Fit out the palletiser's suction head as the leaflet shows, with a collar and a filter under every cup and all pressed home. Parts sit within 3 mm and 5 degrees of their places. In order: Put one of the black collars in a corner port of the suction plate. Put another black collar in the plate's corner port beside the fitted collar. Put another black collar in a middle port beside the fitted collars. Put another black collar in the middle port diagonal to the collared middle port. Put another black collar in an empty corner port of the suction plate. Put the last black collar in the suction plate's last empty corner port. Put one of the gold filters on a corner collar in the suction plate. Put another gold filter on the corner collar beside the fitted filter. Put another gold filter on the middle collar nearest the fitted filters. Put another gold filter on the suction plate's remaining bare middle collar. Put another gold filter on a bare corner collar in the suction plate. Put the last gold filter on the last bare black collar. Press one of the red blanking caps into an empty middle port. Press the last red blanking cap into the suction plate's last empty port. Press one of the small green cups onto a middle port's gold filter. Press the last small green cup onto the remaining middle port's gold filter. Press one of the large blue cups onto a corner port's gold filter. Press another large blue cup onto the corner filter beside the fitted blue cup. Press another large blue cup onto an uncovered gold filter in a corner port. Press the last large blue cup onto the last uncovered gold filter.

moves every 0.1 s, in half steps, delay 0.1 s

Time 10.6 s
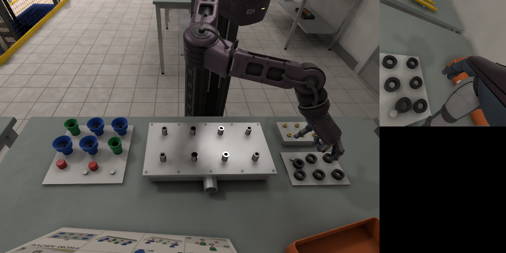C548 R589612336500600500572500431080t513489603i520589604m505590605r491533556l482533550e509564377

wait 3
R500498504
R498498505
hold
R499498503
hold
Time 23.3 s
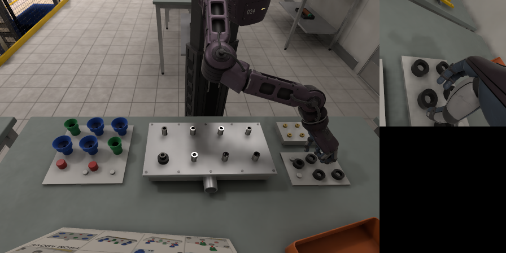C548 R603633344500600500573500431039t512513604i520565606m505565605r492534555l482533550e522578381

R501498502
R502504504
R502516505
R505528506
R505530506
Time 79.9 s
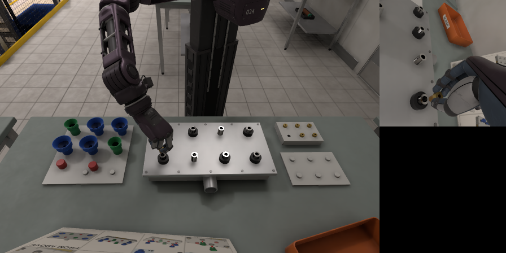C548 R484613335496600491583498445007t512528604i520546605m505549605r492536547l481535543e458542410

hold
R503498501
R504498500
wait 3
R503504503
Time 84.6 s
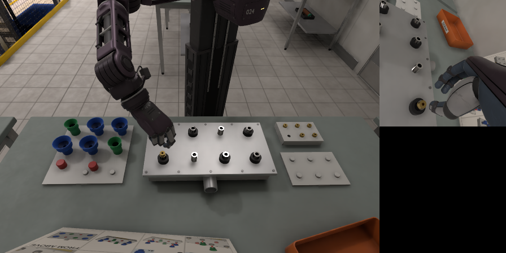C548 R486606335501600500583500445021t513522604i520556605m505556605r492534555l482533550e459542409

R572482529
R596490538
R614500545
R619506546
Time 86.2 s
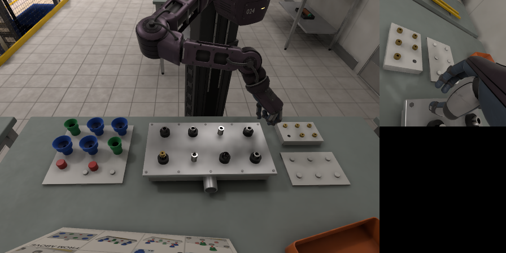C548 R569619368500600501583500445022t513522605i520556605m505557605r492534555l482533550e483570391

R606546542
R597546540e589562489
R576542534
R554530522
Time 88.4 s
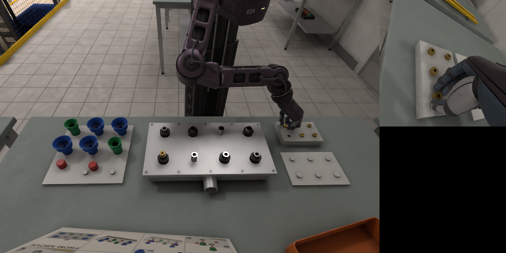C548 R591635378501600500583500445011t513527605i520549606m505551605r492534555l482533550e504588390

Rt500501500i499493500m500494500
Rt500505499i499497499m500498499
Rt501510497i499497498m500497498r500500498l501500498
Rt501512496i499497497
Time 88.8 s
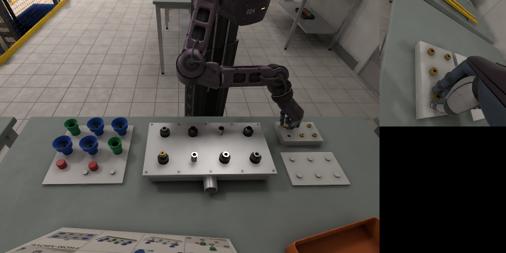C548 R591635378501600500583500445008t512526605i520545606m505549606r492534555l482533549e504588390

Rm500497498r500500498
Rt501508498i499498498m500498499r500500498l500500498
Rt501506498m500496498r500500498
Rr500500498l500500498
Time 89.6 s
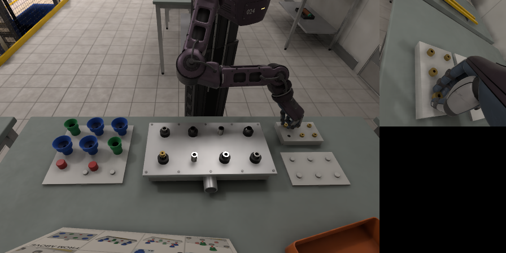C548 R591633377501600500583500445008t513528604i520547606m506550605r492534550l482534545e504588390

R489454500t501507498
R464446494r500501499
R436440489
R408446484t501508498i499496498m499496498r500501499
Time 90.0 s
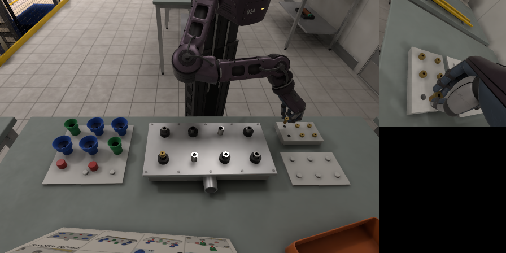C548 R585624376501600500583499445008t513528604i520548606m506550605r492535549l482535544e497582388

R392454484t501509498i499495498
R385464483r500501498l500500499
R380468481
R380474481
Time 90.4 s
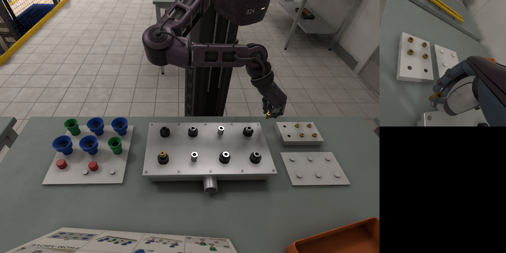C548 R563616373501600500583499445007t513528605i520547605m505549605r492536548l482535543e477567394

R379478479
R380482481t500507498i499496499
R379484479t500506498i499497499m500497499r499500501
R377488480l500500501
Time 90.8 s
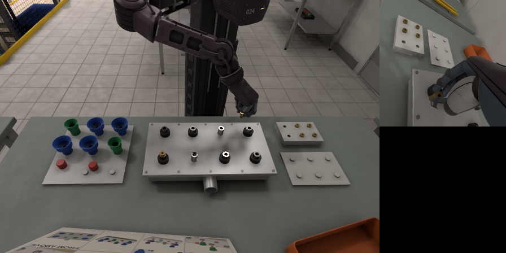C548 R539612369501600500583499445007t513528605i520547606m505550605r492536547l482535543e461547405

R379492479r500499501e465414559
R379494479e474428555
R378494478e481448550
R378498478t501507498i499496499
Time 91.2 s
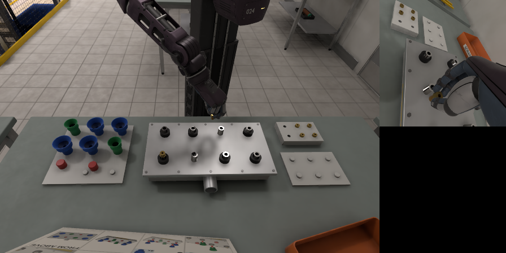C548 R515611364501600500583499444008t512528604i520547606m505550605r492535548l481535544e456532416

R378500478m500496498
R384504480t501508497r500501499
R392506483t501509497i499495498m500495498l501500499
R416508487
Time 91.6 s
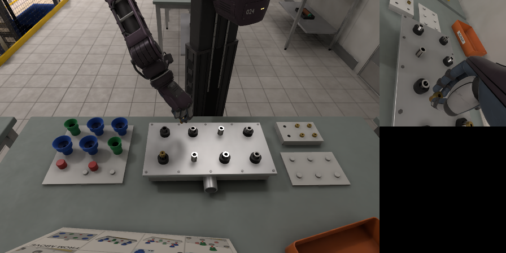C548 R492611360501600500583499444007t513529604i520547606m505550605r492536548l482535544e452533424

R440506489
R469504494
hold
hold
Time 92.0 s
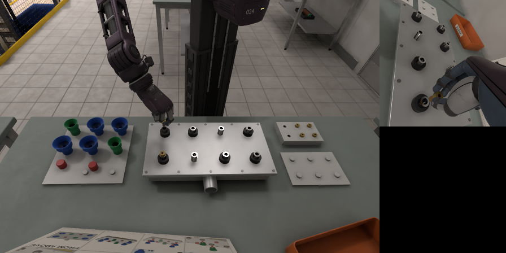C548 R484612359501600500583499445007t513529604i520547605m505550605r492536548l482535543e451535425

hold
R505506506493500503500
R505512511488500503500
R504516509490500502500
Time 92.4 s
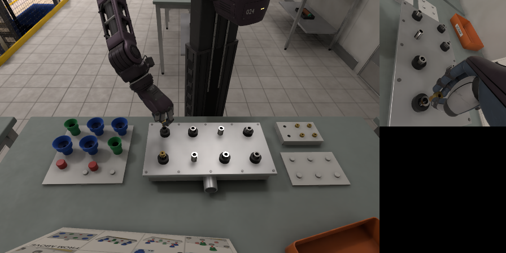C548 R484614360499600496583498445007t513529604i520547605m505550605r492536548l482535543e451534426

R502518504
R503520501
R503522501
R504522500
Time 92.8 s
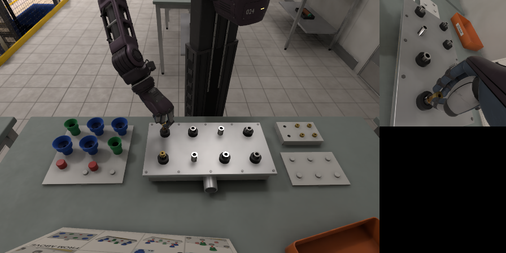C548 R484618360499600494583497445007t513529604i520547605m505550605r492536548l482535543e451536426

R503522501
R503514501
hold
hold
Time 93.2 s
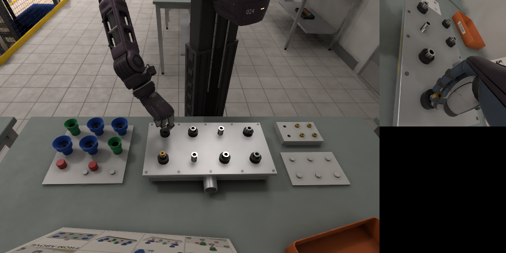C548 R484620360499600494583497445007t512528604i520547605m505550605r492536547l482535543e451537425

R503500501t500506499i499497499m500497499r500500499
R503498501t500502500i500499500m500499500r500500499
Rt500499500i500501500m500501500r500500501
Rt500497500i500503500m500503500r500500501
Rt500495500i500505500m500505500
Rm500504500
Rt500498500i500506500r500499501l500500501
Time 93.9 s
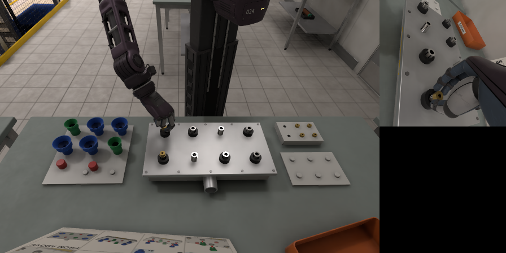C548 R484620360499600494583498445017t512524605i520552606m505554605r492536548l482535543e451537425

Ri500504500r500499504l500499503
R502498499
R504494498t500499500i500502500m500502500l500499504
R508480499r500500502l500499503
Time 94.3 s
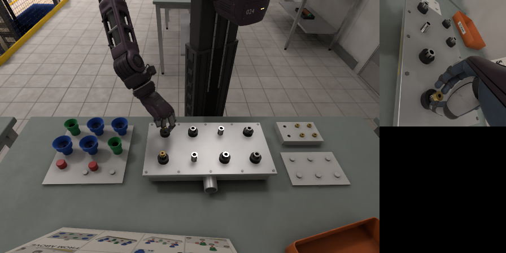C548 R484620360499600494583497445020t512523605i520556606m505555605r492535552l482533546e451537425

R518464501l500499503
R545456504r500500502
R575460506
R603472505502500499500
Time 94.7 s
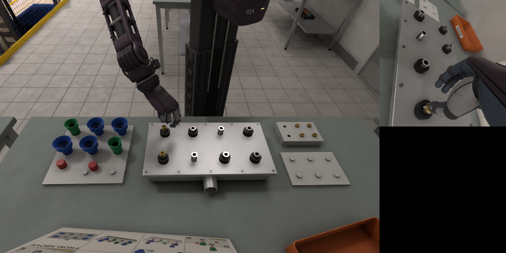C548 R491613360499600494583498445022t512522605i520557606m505557605r492535554l482532549e452532425

R618482504r500499501
R627492505
R628498507502500499500l500500501
R630502508504500498500r500500501
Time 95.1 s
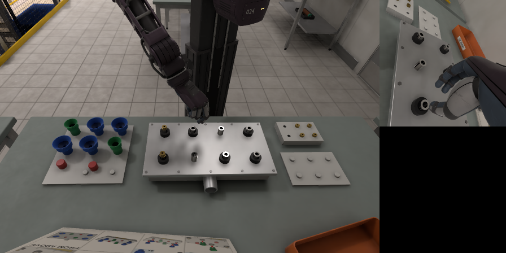C548 R514611361499600496584499445022t512522605i520557606m505557605r492534555l482532550e457530415

R628504507
R625508506
R622510505499502498500
R624512504
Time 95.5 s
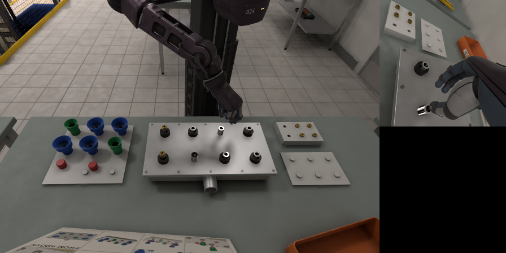C548 R538612363500600497583499445022t512522605i520557606m505557605r492534556l482532550e462548405

R625514506
R626518507502500499500
R624520508e595598453
R623524506
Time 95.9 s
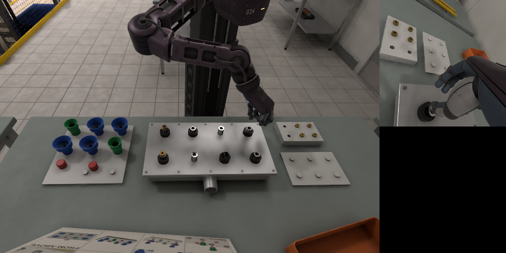C548 R561616363500600499583499444022t512522605i520557606m505557605r492534556l482532550e477571395

R623526506500500500500
R620530508
R618532509
R613536509500500500500
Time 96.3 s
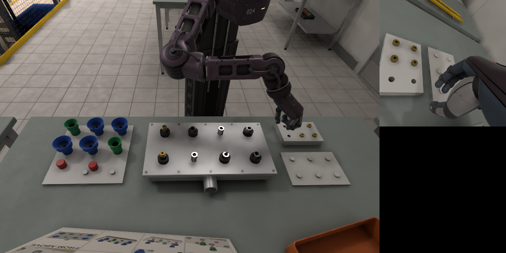C548 R585621364500600499583500444022t512522605i520557606m505557605r492534556l482532550e499584389

R604540506
R581538505
R553532505499500498500
R526518504
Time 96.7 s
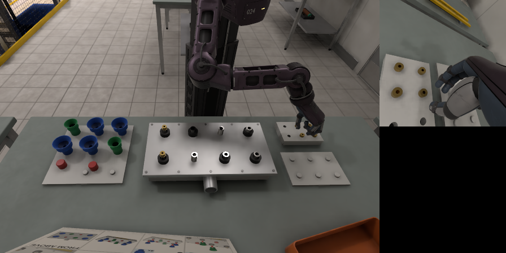C548 R601629365500600500583500444022t512522605i520557606m505557605r492534556l482532550e515591389

hold
hold
R501500502
hold
R502506504
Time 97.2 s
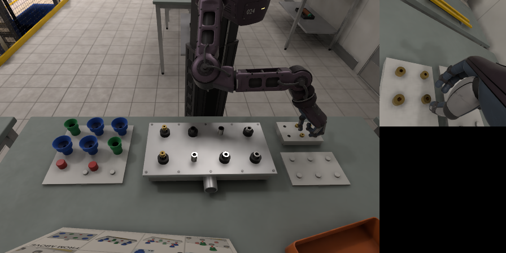C548 R602630365500600500583499444022t512522605i520557606m505557605r492534556l482532550e516591390

R503516507
R502526510
R504530509
R501526508
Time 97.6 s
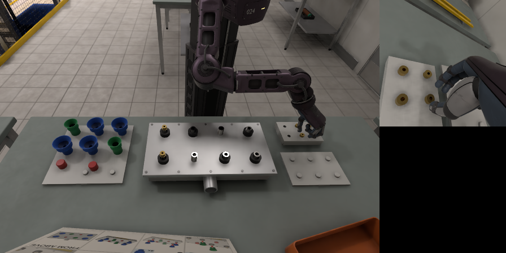C548 R603633366501600500583499444022t512522605i520557606m505557605r492534556l482532550e517593391

R502512504
hold
hold
Rt500505500i500494500m500495500
hold
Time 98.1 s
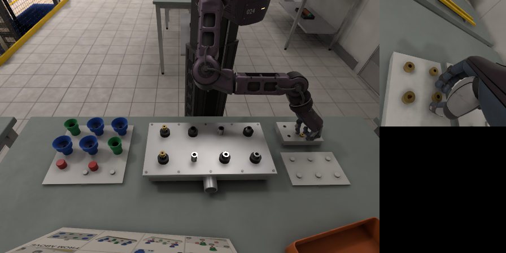C548 R603636367501600500583499444022t512522605i520557606m505557605r492534556l482532550e517594392

Rt500505500i500493500m500495500
Rt500505500i499493500m500495500
Rt500505500i500493500m500495500
Rt500500499m500495500
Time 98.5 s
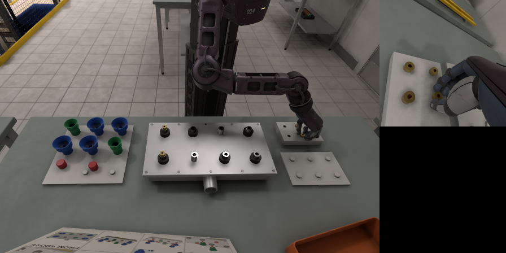C548 R603635367501600500583499444010t512527605i520549606m505550606r492534556l482532550e517594392

Rt500504499i499496499m500499499
Rt501509497i498496498m500497498r500500499l501501499
Rt502514497i498495498m500497498r500500497l501500498
Rl501500498
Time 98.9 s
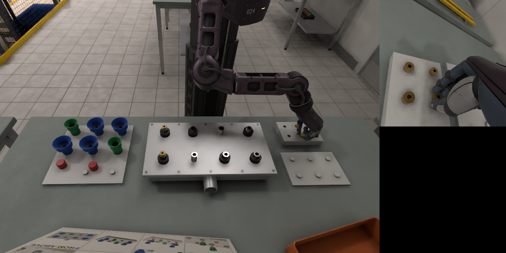C548 R603635367501600500583499444008t512527605i520547606m505549605r492534555l482533550e517594392

Rt501511497m500496498l501500498
Rr500500498l501500498
Rr500500498l500500498
hold
Rr499500498l500500498
hold
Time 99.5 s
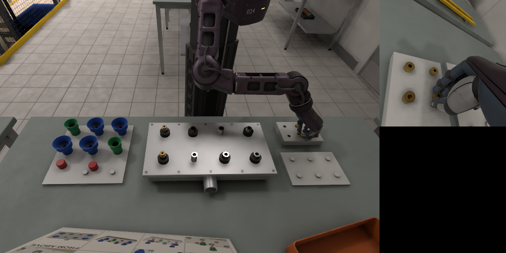C548 R603635367501600500583499444007t512528605i520547606m505549605r492534550l482533546e517594392

R501488502r500500498l500500498
R501476502
R501464502
R498458501r500501499l500501499
R482446499500498500500
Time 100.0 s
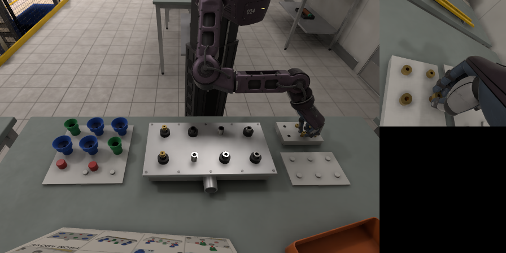C548 R603631366501600499583499444007t512528605i520547606m505549605r492534549l482533544e516592390

R462434499
R433432497500496500500t502510497r499501499l500501499e433456482
R412438495500496500500
R396452494501494502500
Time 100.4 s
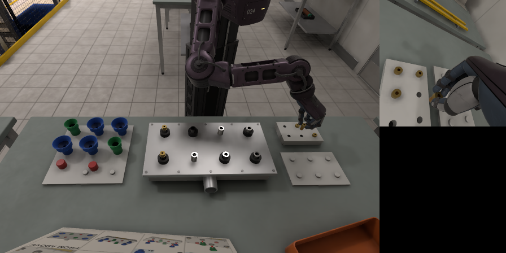C548 R594619366501600499584499446007t512528605i520547606m505549605r492535548l482534543e505585387

R390462494503494501500
R387472493503494501500
R385478492500494500500
R384484495500494500500
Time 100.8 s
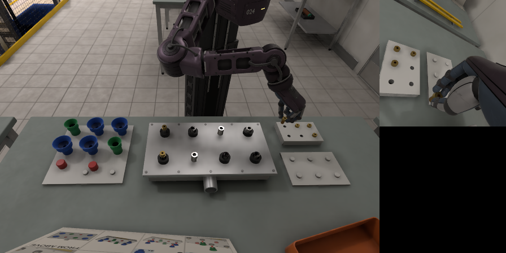C548 R572612364501600500586499449007t512528605i520547606m505549605r491535547l482535543e484574391

R383488493500494500500
R385490492501494502500
R385494492501494502500
R385498492503492501500
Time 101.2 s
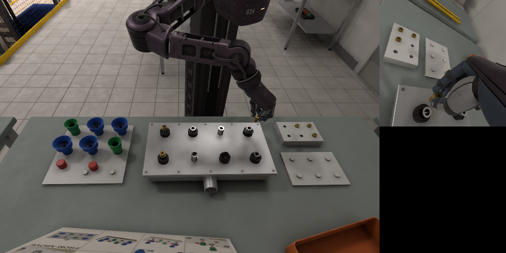C548 R550610362501600500588499453007t512528605i520547606m505549605r491535547l482535543e466556401

R385500492502492499500
R385502492500494500500
R385504492500496500500
R389508492501496502500
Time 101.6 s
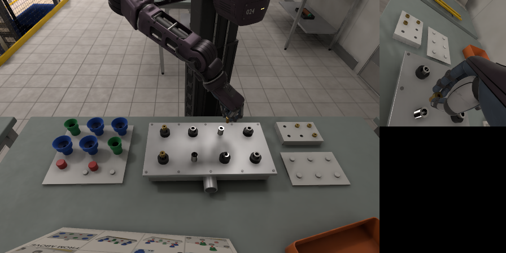C548 R527610361501600500590499457007t512528605i520547606m505549605r491535547l482535543e459537409

R397510491500494500500
R421510494
R446508498500496500500
R473504499
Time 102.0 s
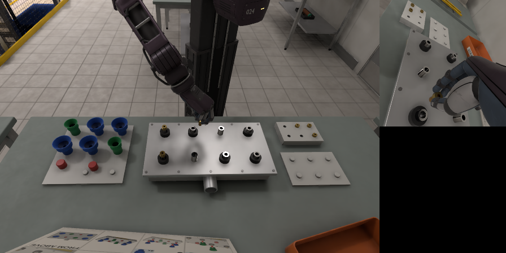C548 R509612359501600500591499459007t512528605i520547606m505549605r491535547l482535543e457533414

hold
R501500502
hold
hold
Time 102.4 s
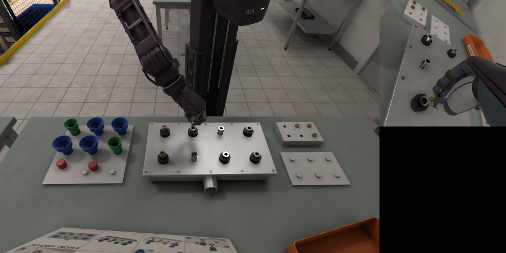C548 R506612359501600500591499460007t512528605i520547606m505549605r491535547l482535543e456533415

R502506505499500498500
R503512507500500496500
R503516507
R504518505
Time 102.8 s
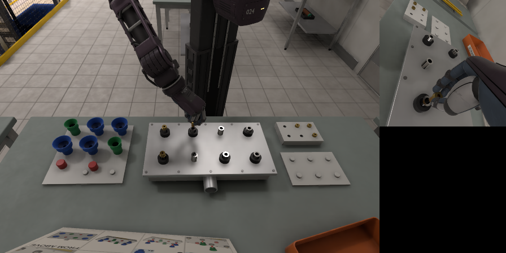C548 R506614360503600500591497460007t512528605i520547606m505549605r491535547l482535543e456534415

R503520503
R503522501
R503522501
R503522501
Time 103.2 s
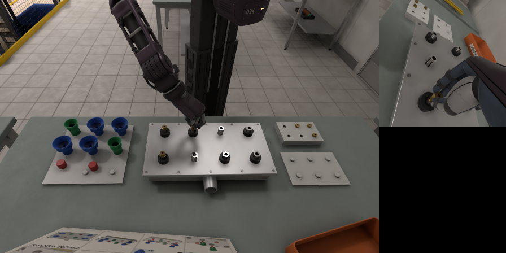C548 R506619360503600500591497460007t512528605i520547606m505549605r491535547l482535543e457536413

hold
R503506501
R503502501
hold
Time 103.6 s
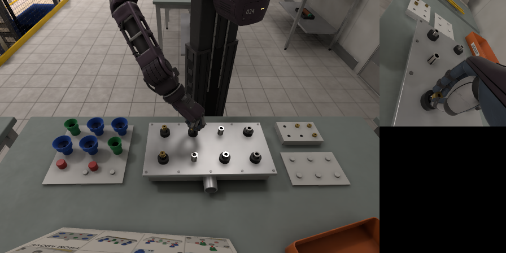C548 R506620360503600500591497460008t512528605i520547606m505549606r491535547l482535543e457537413

hold
R503500501t500505499i500497499m500498500
R503498501t499500500i500499500m500499500
Rt500498500i500502500m500502500
R503498501t500496500i500504500m500504500
Rt501494499i499511499m500508499r500500501l500500501
Ri499509499m500507500r500499504l500499504
Rt500499500i500505499m500502500r500499503
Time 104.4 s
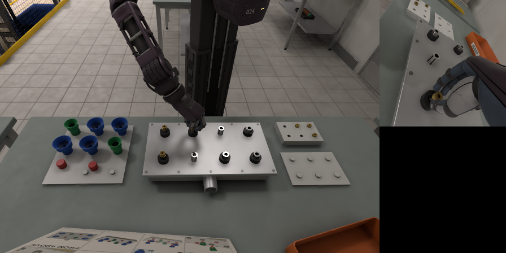C548 R506620360503600500591497460019t513523605i520554606m505555605r491535548l482534543e457537413

R503496501t500499500i500501500m500501500r500499505
R507482501t500501500l501499503
R519466503r500500504
R547462507500502500500r500500502l501499502
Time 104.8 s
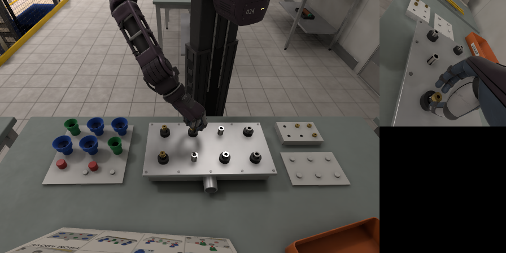C548 R507618360503600500591497460022t513522604i520557606m505557605r491534553l482533548e457535414

R579470515500504500500m500499500
R607482520500506500500r500500501l500500501
R621492521500506500500
R625502521500506500500
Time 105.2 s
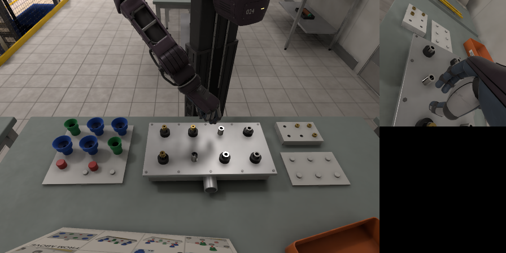C548 R522613363502600500590498458022t513522604i520557606m505556605r491534555l482532550e459536409

R625506521500506500500
R623510520498508501500
R625512521498508501500e556630458
R623516520498508501500e574622456
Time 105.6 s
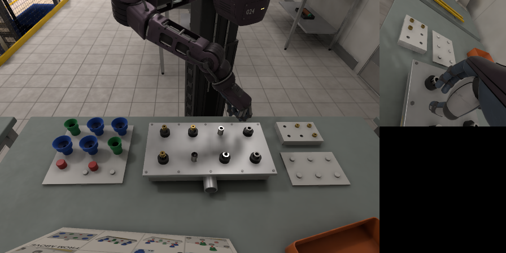C548 R546614367502600500589498454021t513522604i520557606m505556605r491534556l482532550e466560401

R623520522498508501500
R622524522500508500500
R622526522500506500500
R621530521500506500500
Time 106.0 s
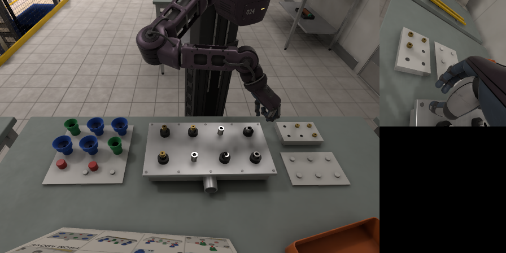C548 R569619371502600500586499449021t513522604i520557606m505556605r491534556l482532550e485581394

R619534521498506501500
R613536522498506501500
R606538523498504501500
R584532517498504501500
